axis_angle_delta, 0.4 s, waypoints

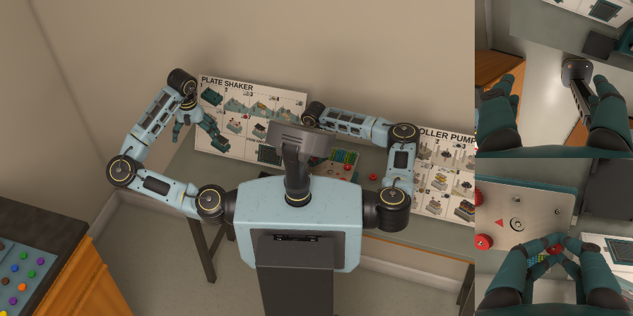R 488 -21 105, 0 0 -100, 13 99 0, 0, tips 19 0 126, 19 8 132, -19 8 132, -19 -1 127. L 379 347 344, 0 0 -100, 0 -100 0, 112, tips 19 66 131, 19 -66 131, -19 -66 131, -19 66 131. Base. Camera -830 -96 1638, 64 17 -75, 12 -99 -12

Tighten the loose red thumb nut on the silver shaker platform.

right position: 0.0 0.0 0.0; rotation: 0.00 0.00 1.00 45.0; gripper: 1.2; thumb: 0.0 -1.5 0.6; index: 0.0 0.5 -0.1; middle: 0.0 0.5 -0.1; ring: 0.0 -1.6 0.4
left position: 0.0 0.0 0.0
base: 0.0 0.0 0.0
